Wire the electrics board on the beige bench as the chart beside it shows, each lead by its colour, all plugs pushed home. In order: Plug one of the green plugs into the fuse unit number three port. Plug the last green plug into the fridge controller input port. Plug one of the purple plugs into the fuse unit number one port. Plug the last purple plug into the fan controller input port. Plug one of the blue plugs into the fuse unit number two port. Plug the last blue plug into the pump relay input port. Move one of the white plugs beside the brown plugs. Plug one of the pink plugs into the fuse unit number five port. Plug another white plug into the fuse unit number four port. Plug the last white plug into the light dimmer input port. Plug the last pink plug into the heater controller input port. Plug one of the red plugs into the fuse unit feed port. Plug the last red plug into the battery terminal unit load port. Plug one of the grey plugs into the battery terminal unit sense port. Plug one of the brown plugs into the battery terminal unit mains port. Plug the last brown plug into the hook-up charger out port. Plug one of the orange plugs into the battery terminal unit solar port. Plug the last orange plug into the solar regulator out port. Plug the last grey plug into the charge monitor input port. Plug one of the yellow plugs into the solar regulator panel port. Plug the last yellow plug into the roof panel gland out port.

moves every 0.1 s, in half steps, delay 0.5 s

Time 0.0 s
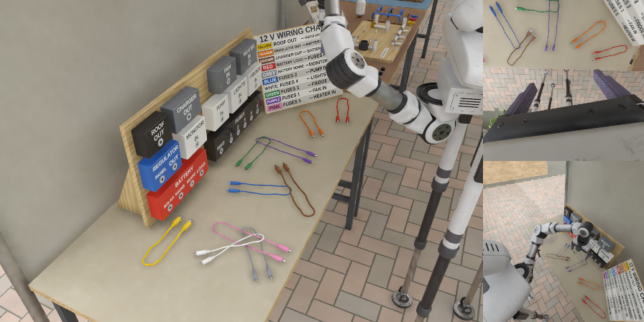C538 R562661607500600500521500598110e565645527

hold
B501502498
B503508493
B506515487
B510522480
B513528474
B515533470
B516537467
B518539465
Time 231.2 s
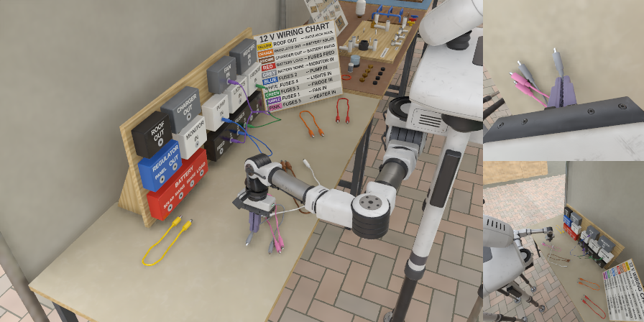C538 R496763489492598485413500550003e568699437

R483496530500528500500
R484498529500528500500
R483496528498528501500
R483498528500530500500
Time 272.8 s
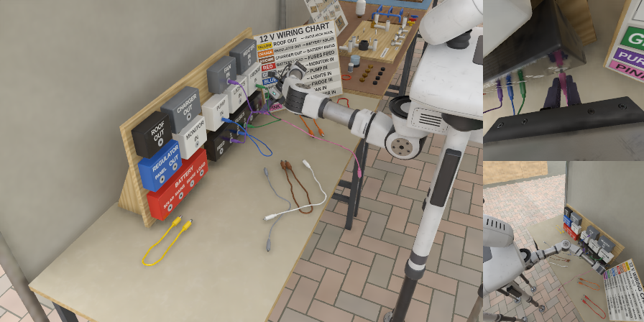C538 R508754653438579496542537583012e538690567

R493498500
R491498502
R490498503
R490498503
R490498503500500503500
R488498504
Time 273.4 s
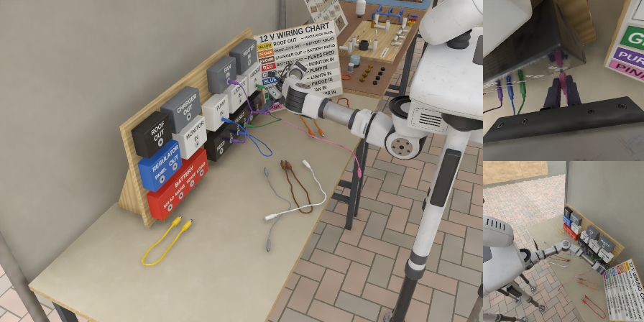C538 R508754653439579496542537583012e538690567

R488498504
R488498504
R490498503
R490498503
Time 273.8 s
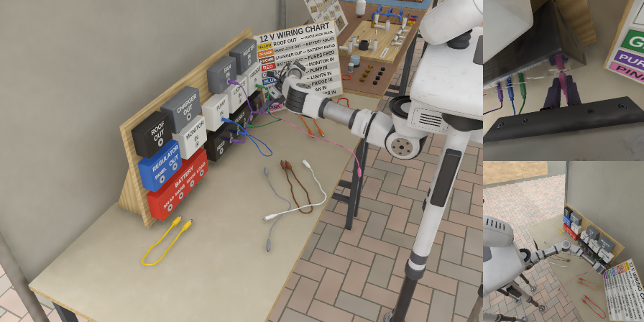C538 R507754654439579496542537583012e538690568

R488498504
R488498504
R488498504
R486498505
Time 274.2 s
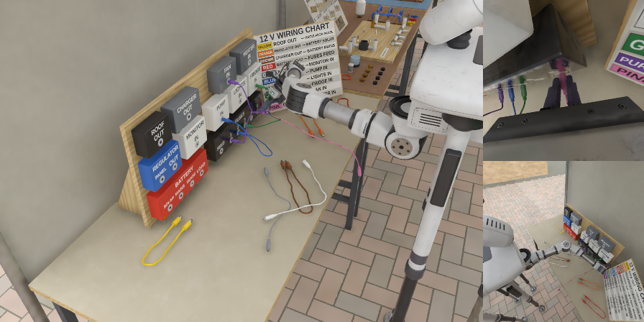C538 R506754654439579495542538582012e539690568

hold
hold
hold
hold
R484498505
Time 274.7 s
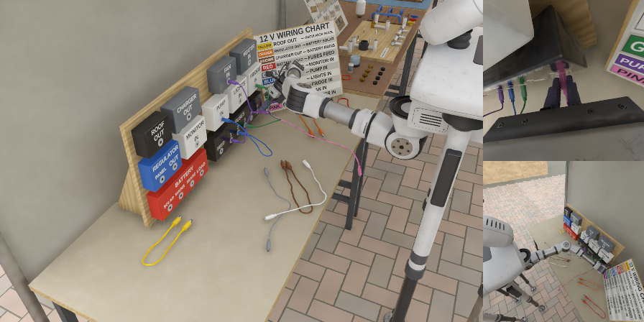C538 R506754654439579495542538582012e539690569

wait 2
R486498505
R491498502
R497498500
R500498497
R506498495
R508498494
hold
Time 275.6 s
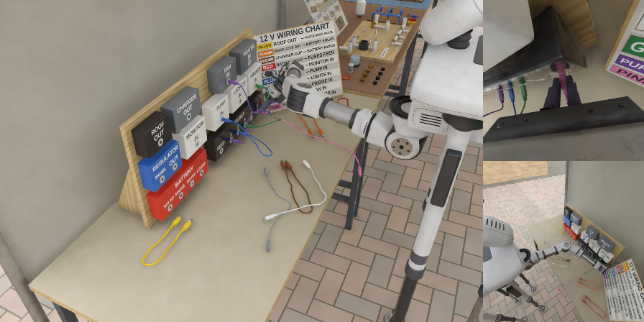C538 R506754654439579495542538582012e539690569

R505498496
R502498496
hold
R502498499
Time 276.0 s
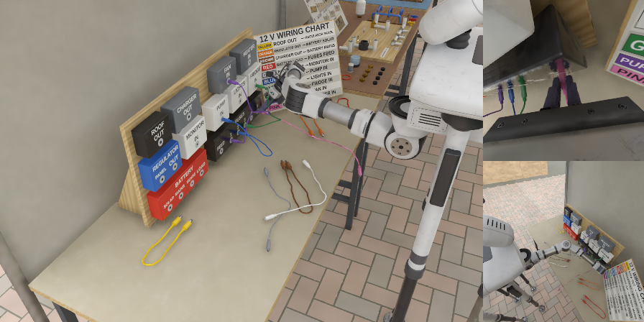C538 R506754654438578496542537582012e538690568

hold
hold
hold
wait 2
R503498498500498500516
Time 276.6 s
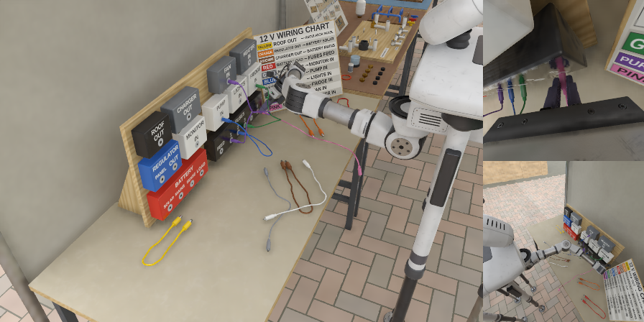C538 R506754654438578496542538582012e538690568

hold
hold
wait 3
R503498500
R514486499
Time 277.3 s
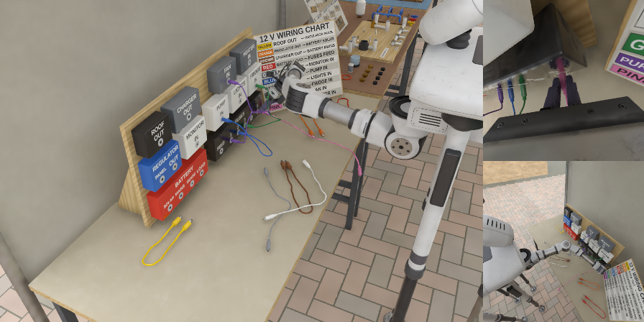C538 R506754654438578496542537583016e538690568

R530472497
R552460493500500497500
R569454486502500496493
R574452479502498493500
R574456472502496493500
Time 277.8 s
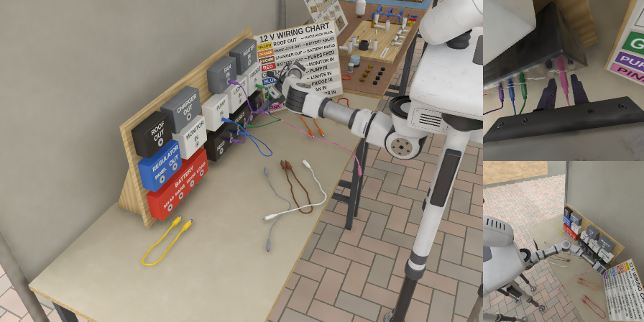C538 R507754654438578495542538583028e538690568

R567456462504496489500
R560454453508496487500
R555452446509498486500e476480448
R555454444509498486500
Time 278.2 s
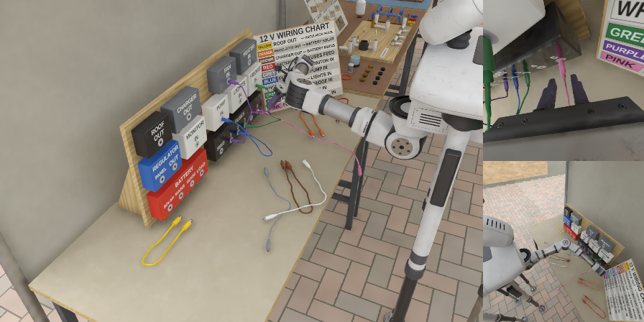C538 R517746652439579496542536583028e538684566

R554454445511498484500
R551454442511496484500
R538458434509494486500
R522466426508490487500
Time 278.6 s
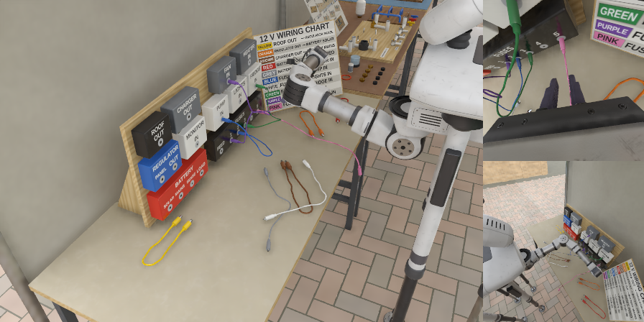C538 R532736644445584498543530585021e535677560

R497480420505486486500
R476490415503484488500e486488408
R465494414502482489500e493478400
R465494414502482489500
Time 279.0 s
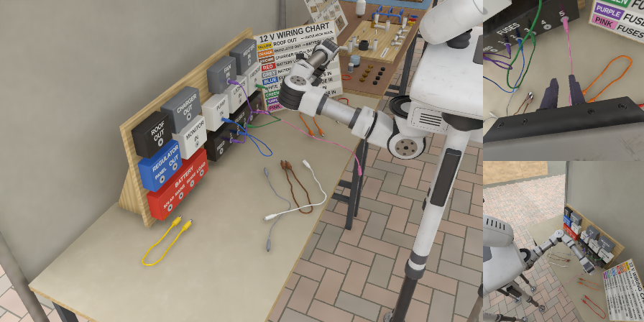C538 R543726632454589505544518588021e531673548

R465496416503482490500
R464498419504482489500
R467498420504482489500
R469498418503484490500
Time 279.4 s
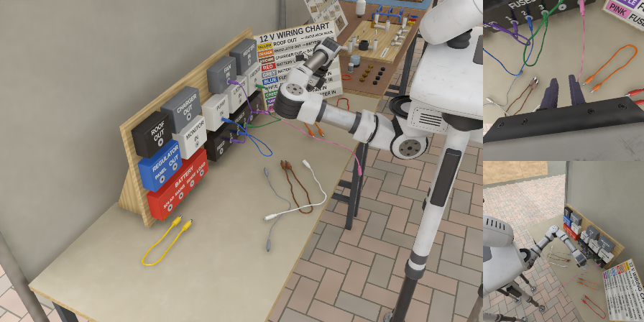C538 R543721615462592505538510592021e527671530

R468498417504484492500
R466502415504482492500
R470512413502482496500
R471522414501480502500
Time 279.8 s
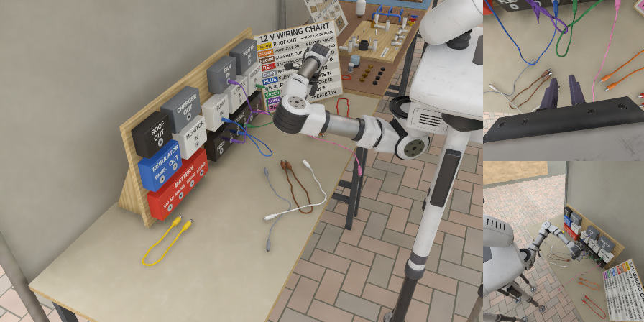C538 R536720597469595503526505597021e526671509

R473528418501480504500
R474530419499480506500e533524428
R474532419498480507500
R473532418499478508500
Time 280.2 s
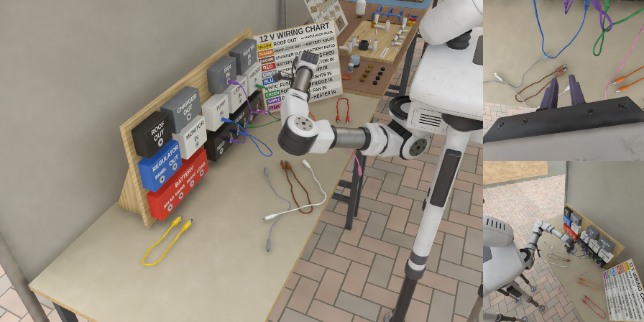C538 R529720579475597503513500599021e529675489

R475532416499478508500
R475534416498480507500
R473534418499480506500
R473534418499480506500e552526443
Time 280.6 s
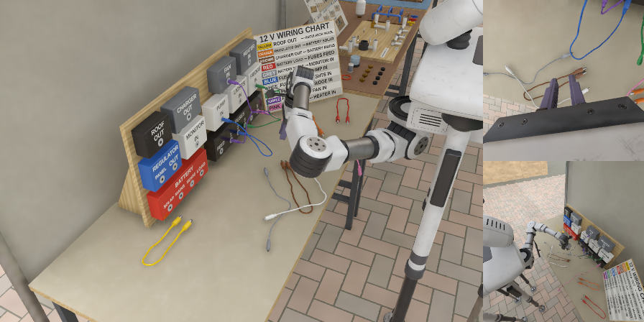C538 R522725561472596500499499600021e536680471

R476536418498480507500
R481540422496480508500
R489550428496484508500
R496558435496488508500
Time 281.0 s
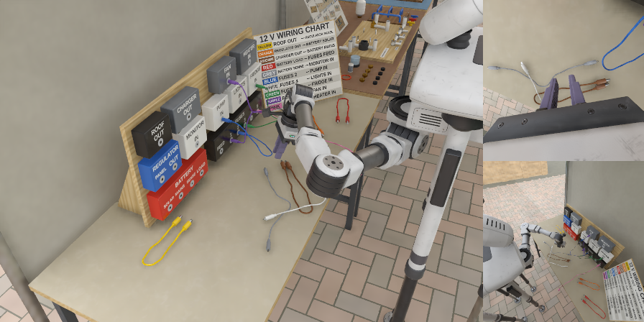C538 R517732543467594495483500599021e546684456

R502560436497488510500e550532467
R505558436496488511500
R504548449496490508500
R502534466498494504500
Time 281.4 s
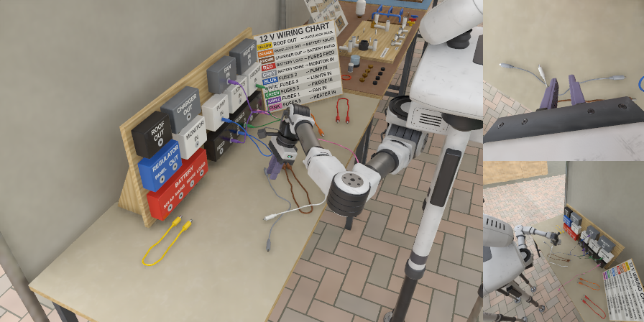C538 R511741525464593488468500595021e557689445

R500516483498496501500
R501504494
hold
hold
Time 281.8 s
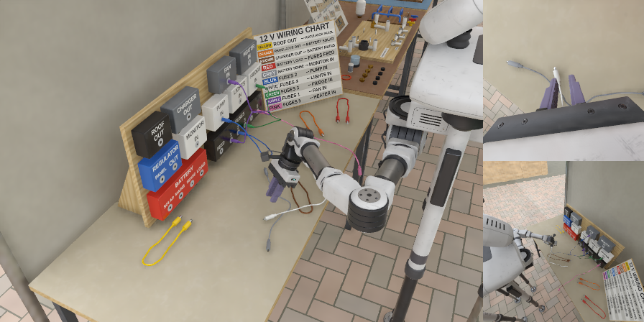C538 R511753511459589482460500592021e568695437

hold
R497504500498500501500
R496508498500500503500
R496512498500500503500
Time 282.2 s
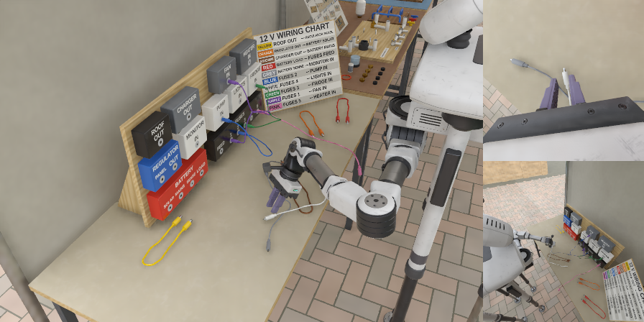C538 R511758506458588480457500590021e571696436

R499512498
R499512498498500501500
R496510498
R496510501500500503500
R497512500
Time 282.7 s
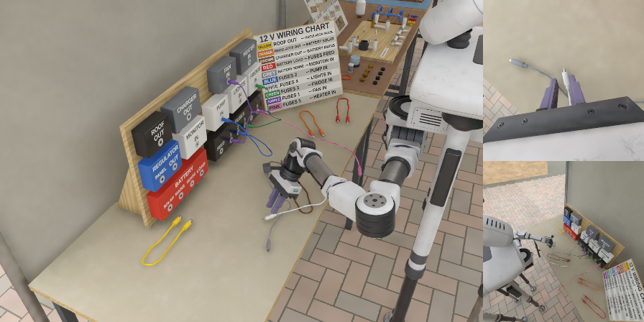C538 R511759506457588480457500590021e571697436

R497512500498500501500e499512498
R497510500
R500510500
R500508500
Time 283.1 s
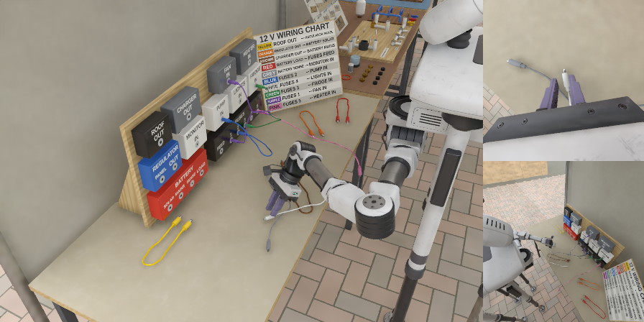C538 R510761506456587479457500590021e571698436

R500512500
R500512500
R500508500
R500504500
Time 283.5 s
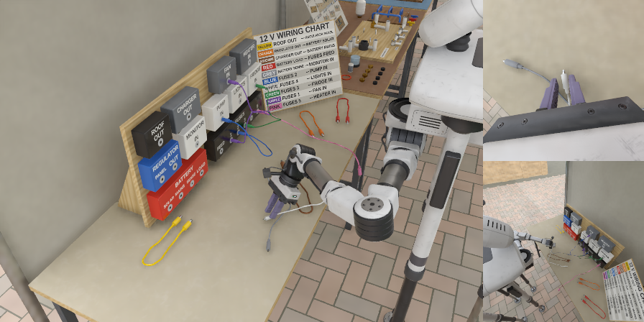C538 R510764506455587478457500590021e570700436

hold
R500502500
R500502500
R500504500
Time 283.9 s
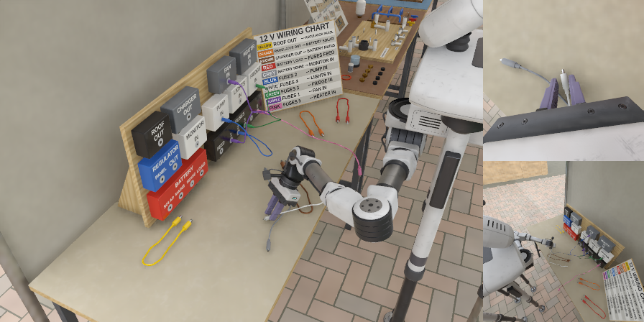C538 R510766506455587478457500590021e570701436

hold
R500502500
R500502500
hold
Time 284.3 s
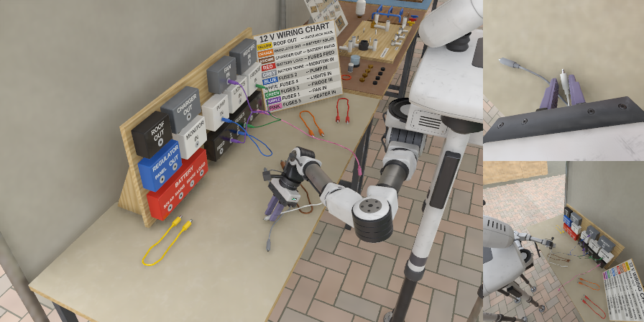C538 R510767506455587478457500590021e570701436

R500502500
R500502500
R500502500
hold
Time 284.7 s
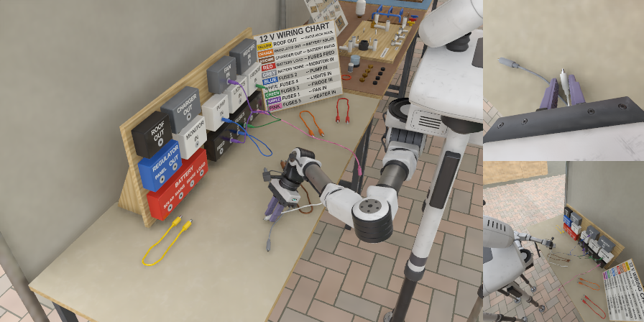C538 R510767506455587478457500590021e570701436

R500500500
hold
hold
hold
hold
hold
R500500500500500500479
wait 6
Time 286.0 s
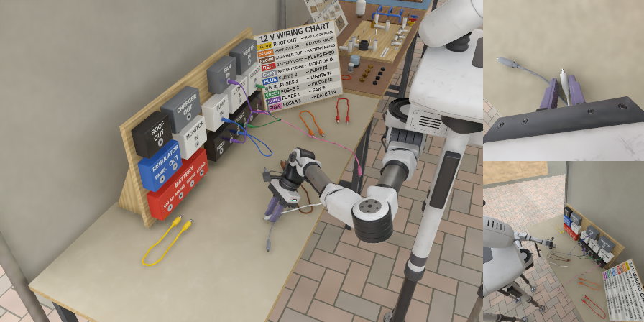C538 R510768506455587478457500590021e570701436

hold
R501488504500502500500
R500474510502504499500
R500460517503504498500
R500448520502506496500
R502444523500508497500
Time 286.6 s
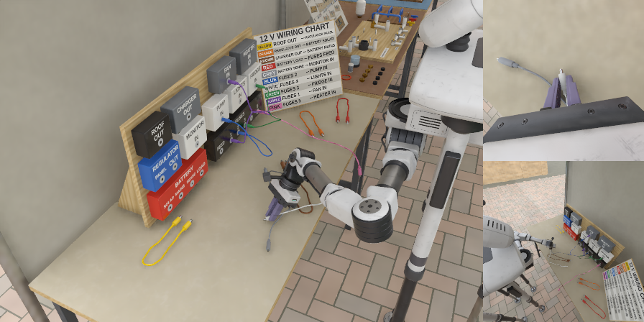C538 R510768506455587478457500590012e570701436

R502444526500508497500e488476507
R506444525500510497500
R508444524500512497500
R509444526502514499500
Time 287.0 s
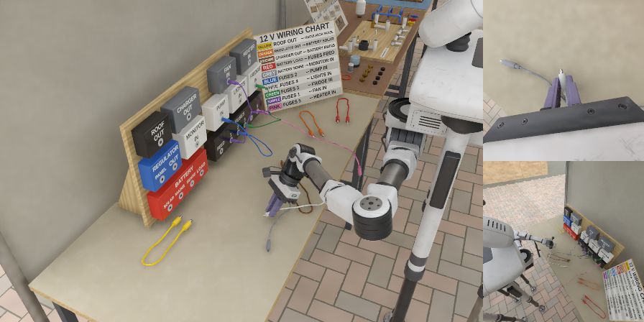C538 R510761509456587481459499591012e569697437

R509444528502514499500
R509444528500512497500
R506444528500512497500
R508446527500514497500e489482508
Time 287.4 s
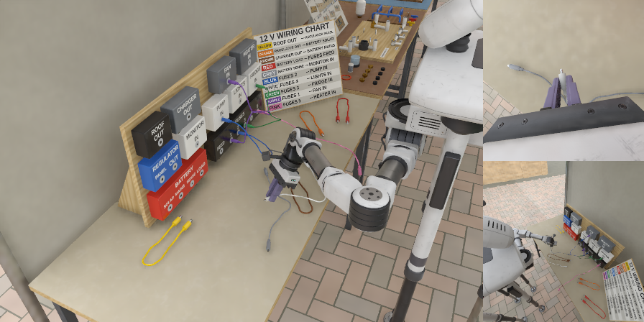C538 R511749514456588484466500594012e567691438

R509446526500514497500
R509446526502512499500
R508446524502512499500
R508444524500514497500
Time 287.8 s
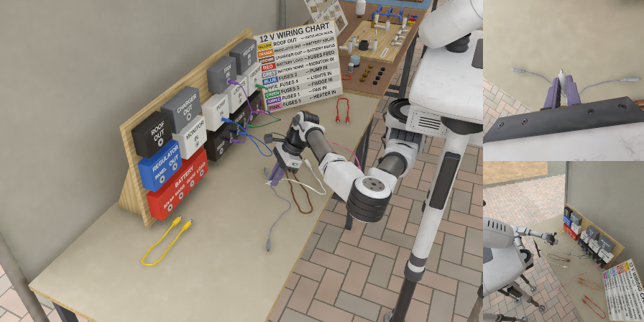C538 R513738519456589488474500597012e566686440

R509444526499514498500
R512446529500514500500
R512448533501514502500
R512452536500514503500
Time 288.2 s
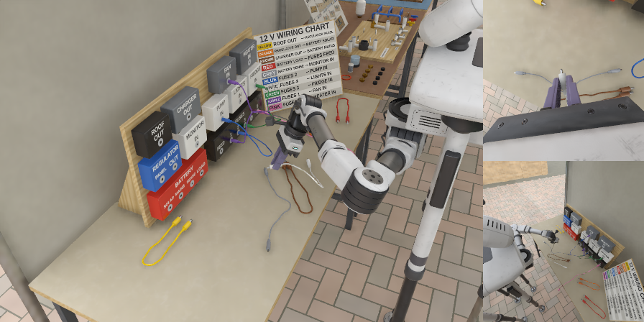C538 R515726525456590493484500599012e564681442

R512454539499514506500
R511454542500516507500
R512454543500516507500
R511454544500516507500
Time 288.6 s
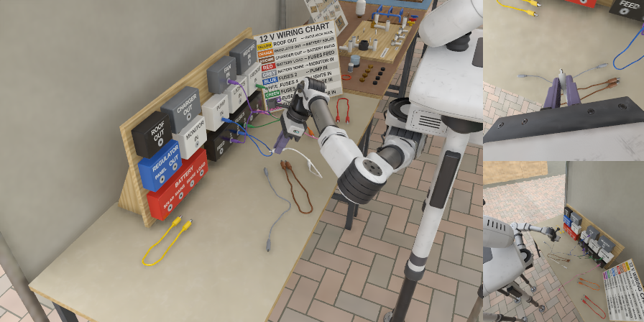C538 R517714530457590498494500600012e562676445

R510454543502516506500
R511454542502516506500
R511454542500514507500
R514454542500514507500
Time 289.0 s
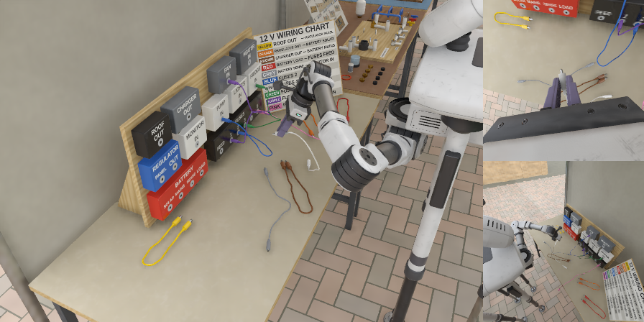C538 R520703539453588503505500600012e558670449

R515454544502516506500
R512452543502516506500
R510452540502516506500
R511454542503516508500
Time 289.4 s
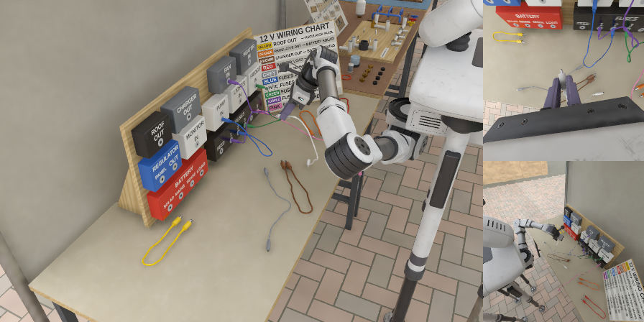C538 R522693548450586509517500599012e555665455

R511456544503516508500
R510460550503516508500
R511464554503518508500e480488537
R509468556503518508500e463508548
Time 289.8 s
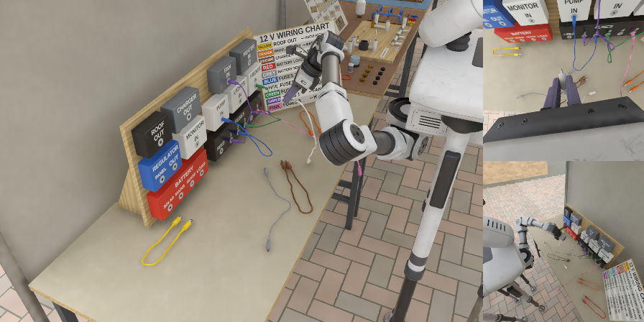C538 R525683557447583515528500596012e552659462

R509472558503518508500e458512551
R507474560505518506500
R510472560506516508500
R512472559506516508500e481496544
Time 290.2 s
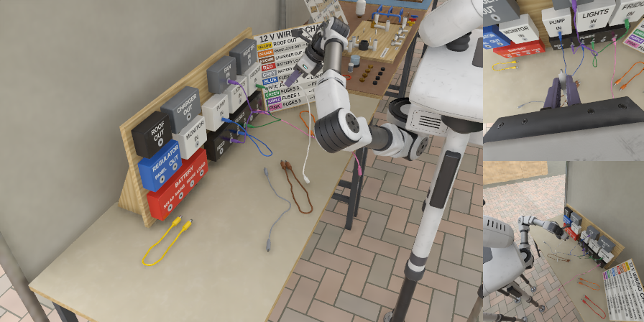C538 R528674567445580523539500592012e549655468

R510474557505518506500e466514555
R506486561502516506500
R501498562501512504500e483500550
R498514557498508504500e481506552
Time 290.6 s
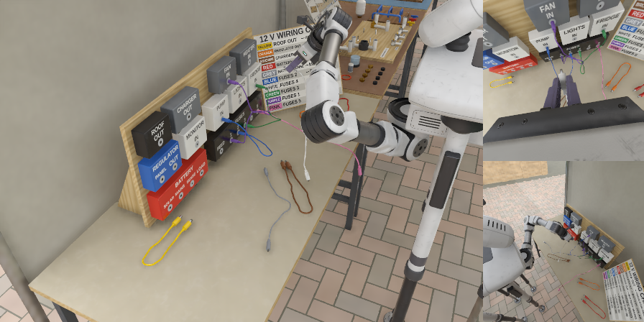C538 R530667580445577533551500586012e542655478

R491528552496504501500e472524559
R486534551496502501500
R486534551496502501500e486510548
R490532550496502501500
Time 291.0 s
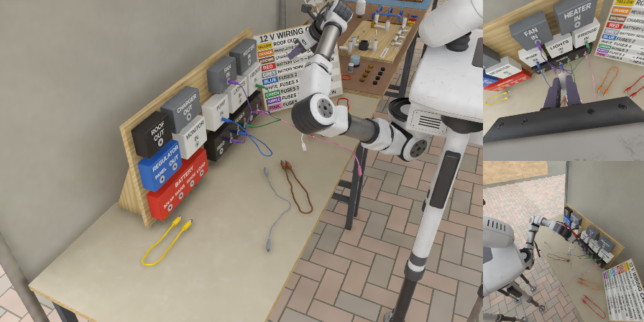C538 R532662592446573542561500579012e537656489

R491532552496502501500
R490532553496502501500e490508550
R491530552494502502500e481530562
R491530552494502502500
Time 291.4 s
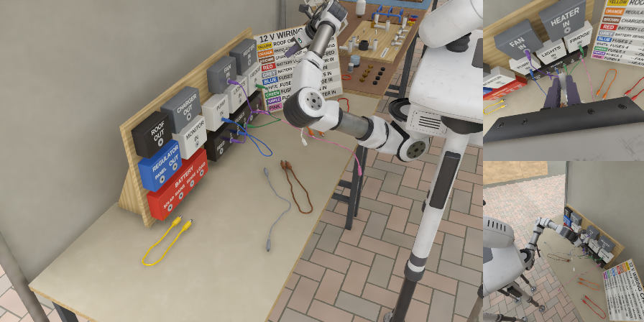C538 R530667604447573542565503576012e533658501

R491530552496502501500
R494524539496502501500
R495518526
R497508512
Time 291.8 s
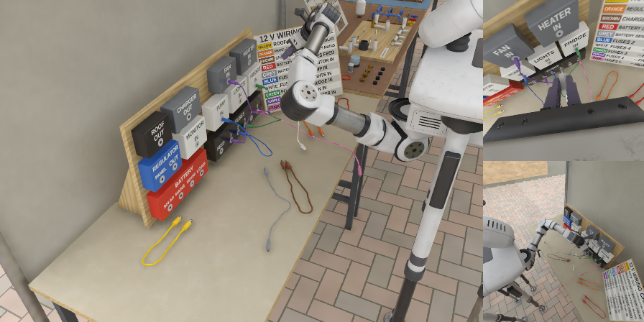C538 R528674616447575540566507575012e531659511

R499502506
hold
R500500500
hold
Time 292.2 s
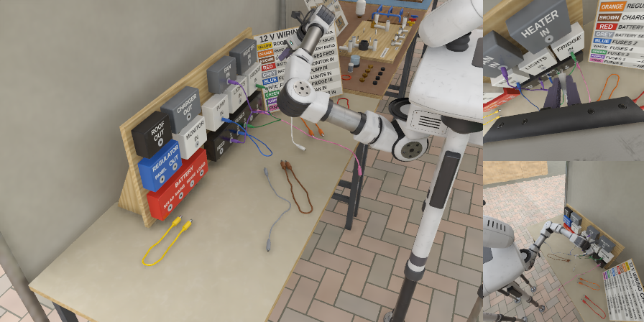C538 R526680626447576537566510574012e530663522

hold
hold
R503504510499504498500
R508510524499508498500
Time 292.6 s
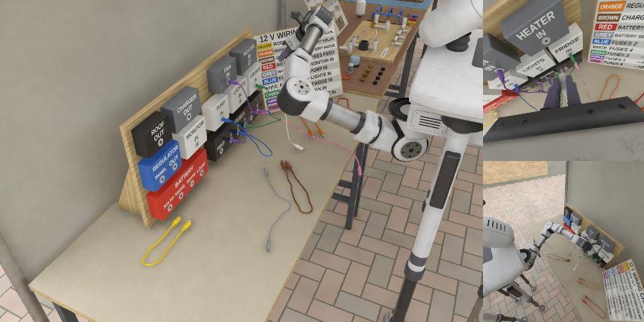C538 R526681628447576537567510574012e530663524

R512518536498510497500e497516530
R514520545498512497500
R517522552498514497500
R517522552498516497500
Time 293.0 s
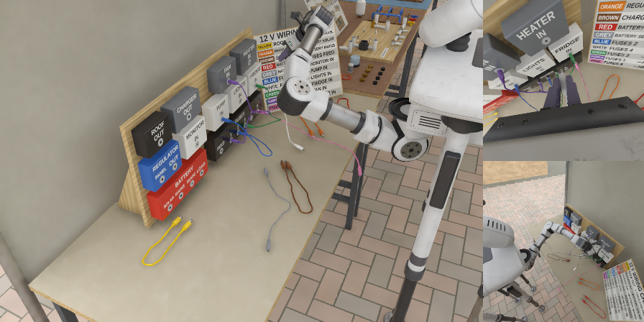C538 R526681628447576538567510574012e530663524

R517524550499516496500
R516526548499514496500
R511532542496512498500
R510538533494510499500
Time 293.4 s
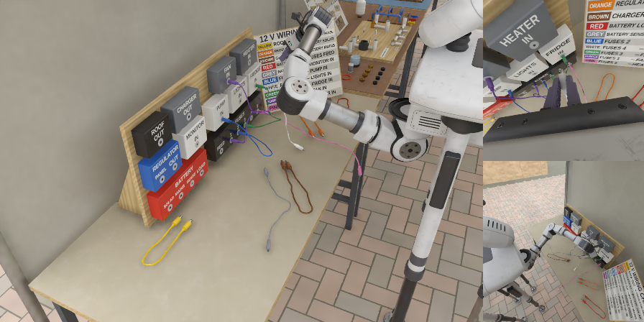C538 R528685635451578540572510569012e529665530

R504546522494506499500
R501552514494502502500
R501556512494502502500e498526517
R502556513494502502500
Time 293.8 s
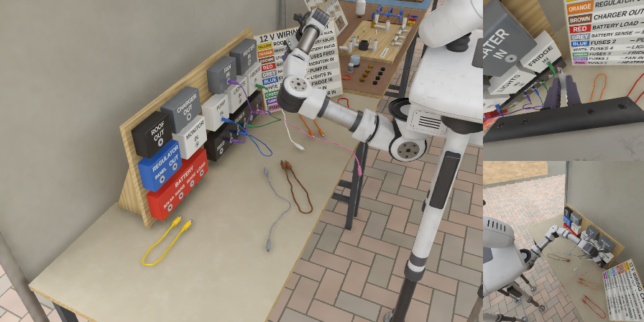C538 R532690646458580544579509560012e530668538

R500556513494502502500
R498556511492500503500
R496554505492500503500
R493552498494498505500
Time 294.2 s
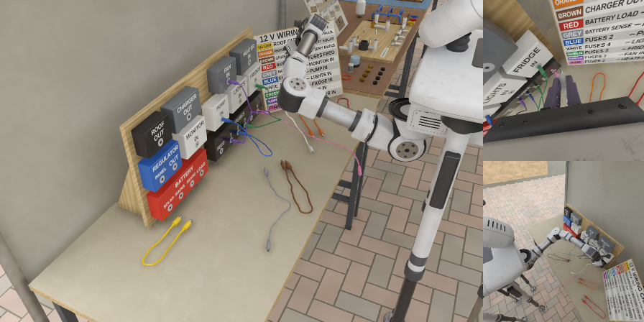C538 R533700651460582542582512556012e530672543

R488550487492494506500
R483548478490492507500
R480546473490490510500
R478546471490490510500e497514500
